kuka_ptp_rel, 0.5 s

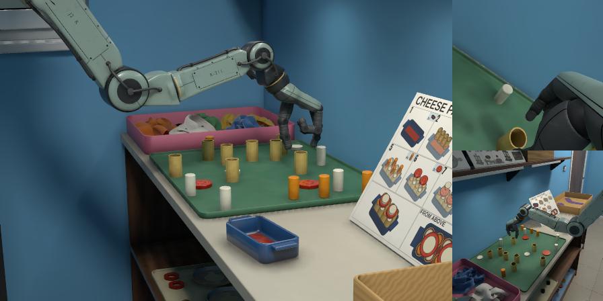R joints 21 26 80 -6 -69 9, 713 -237 88, 0 0 -100, 87 -49 0, 31, tips 19 22 149, 20 91 150, 8 53 90, -13 48 80. Torso joints 755. Base. Camera -686 -1455 501, 66 71 -23, 73 -68 -2

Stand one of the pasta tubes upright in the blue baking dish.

PTP_REL {A1 0.08, A2 -0.51, A3 -2.89, A4 -0.08, A5 3.40, A6 0.28}
GRIP(31.0)
